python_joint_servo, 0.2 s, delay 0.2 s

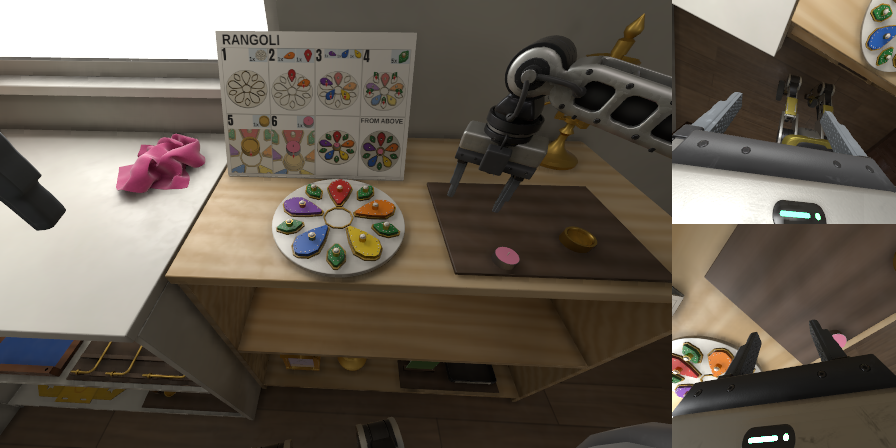R joints 79 64 -73 101 -93 98 -102, 439 -326 73, 1 0 -100, -66 -75 -1, 68. L joints 128 60 -85 124 -52 109 -108, 282 219 264, 0 0 -100, 0 -100 0, 110. Torso joints 330. Base. Head -10 46. Camera 119 -14 384, 68 -12 -72, -17 -98 0
right.servo_j([1.380, 1.114, -1.268, 1.770, -1.628, 1.708, -1.776])
right.gripper.move(0.068)
left.servo_j([2.226, 1.040, -1.480, 2.156, -0.902, 1.901, -1.892])
left.gripper.move(0.110)
torso.move(0.330)
base.move(0.000, 0.000, 0.000)
head.move(-0.174, 0.804)

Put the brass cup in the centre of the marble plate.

right.servo_j([1.297, 1.445, -1.243, 1.775, -1.593, 1.631, -2.041])
left.servo_j([2.227, 1.039, -1.480, 2.156, -0.903, 1.902, -1.891])
head.move(-0.171, 0.803)
